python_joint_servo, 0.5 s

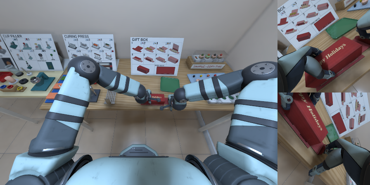R joints 117 32 38 128 56 39 -3, 449 -227 18, -1 -18 -98, 100 -5 0, 46, tips 13 -10 103, 17 35 54, 5 62 105, -9 32 49. L joints 112 -4 50 102 38 26 16, 484 -85 30, -1 -31 -95, -100 5 0, 58, tips 11 -5 104, 17 -75 105, 3 -76 105, -10 -76 103. Torso joints 684. Base. Head 0 54. Camera 127 -1 607, 58 0 -81, 0 -100 0
right.servo_j([2.047, 0.553, 0.669, 2.226, 0.984, 0.684, -0.049])
right.gripper.move(0.046)
right.move_thumb(0.013, -0.010, 0.103)
right.move_index(0.017, 0.035, 0.054)
right.move_middle(0.005, 0.062, 0.105)
right.move_ring(-0.009, 0.032, 0.049)
left.servo_j([1.951, -0.071, 0.880, 1.780, 0.660, 0.459, 0.279])
left.gripper.move(0.058)
left.move_thumb(0.011, -0.005, 0.104)
left.move_index(0.017, -0.075, 0.105)
left.move_middle(0.003, -0.076, 0.105)
left.move_ring(-0.010, -0.076, 0.103)
torso.move(0.684)
base.move(0.000, 0.000, 0.000)
head.move(0.000, 0.949)

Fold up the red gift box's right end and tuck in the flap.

right.servo_j([2.043, 0.540, 0.676, 2.225, 0.983, 0.680, -0.042])
right.gripper.move(0.047)
right.move_thumb(0.013, -0.011, 0.103)
right.move_middle(0.001, 0.062, 0.105)
right.move_ring(-0.009, 0.032, 0.050)
left.servo_j([1.949, -0.075, 0.882, 1.777, 0.657, 0.459, 0.278])
left.gripper.move(0.043)
left.move_thumb(0.016, -0.048, 0.093)
left.move_index(0.017, -0.048, 0.101)
left.move_middle(0.003, -0.063, 0.103)
left.move_ring(-0.010, -0.070, 0.103)
